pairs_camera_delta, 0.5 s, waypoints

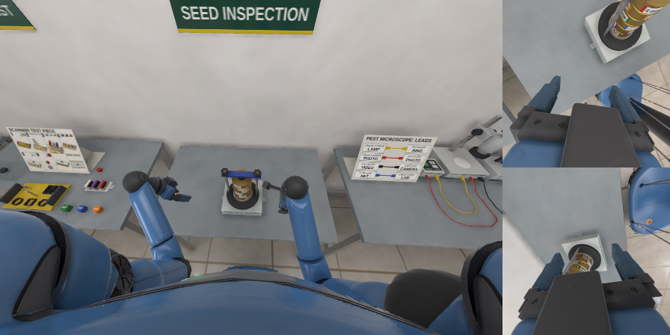R 139 140 729, 1 35 94, -18 92 -34, 93. L -321 111 764, 28 28 92, 75 53 -39, 94. Base. Camera 1756, 0 -59 -81

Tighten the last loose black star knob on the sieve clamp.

R: position x=+11 y=+13 z=-3 rotation rx=+0.5 ry=-1.5 rz=-4.0 | L: position x=-1 y=+0 z=+0 rotation rx=-0.1 ry=-0.4 rz=-0.7 | base forward=+0 left=+0 turn_left=+0.0
